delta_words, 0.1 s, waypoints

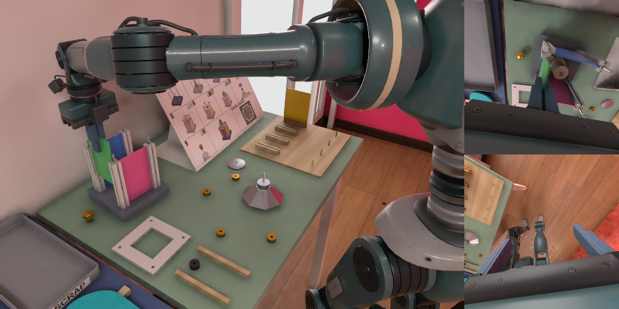R 580 231 910, 0 100 0, 99 0 15, 110. L -307 439 697, 1 100 -1, 63 0 78, 2. Base. Camera 614, 0 55 83, 100 0 0

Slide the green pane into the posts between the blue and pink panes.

R down 1 L down 6 ccw 1 close 2 B500500500
